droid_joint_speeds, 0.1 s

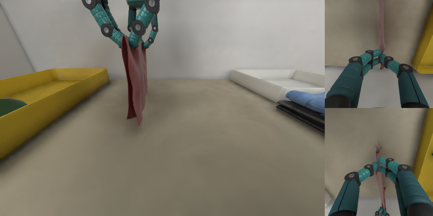R joints 126 35 -73 103 103 -91 7, 396 55 166, 0 0 -100, 0 100 0, 0, tips 0 -9 146, 12 5 146, -12 5 147. L joints 121 37 -73 59 96 -97 -41, 620 57 162, 0 0 -100, -1 100 0, 0, tips 0 9 146, 12 -3 147, -12 -3 147. Torso joints 385. Base. Head 0 29. Camera 187 0 155, 88 0 -48, 0 -100 0

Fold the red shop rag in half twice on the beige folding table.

[0.00, 0.00, 0.00, 0.00, 0.00, 0.00, 0.00, 1.00, 0.000, 0.000, 0.000, 0.000, 0.000, 0.000, 0.000, 0.000, 0.000, 0.00, 0.00, 0.00, 0.00, 0.00, 0.00, 0.00, 1.00, 0.000, 0.000, 0.000, 0.000, 0.000, 0.000, 0.000, 0.000, 0.000, 0.000, 0.000, 0.000, 0.00, 0.00, 0.00]
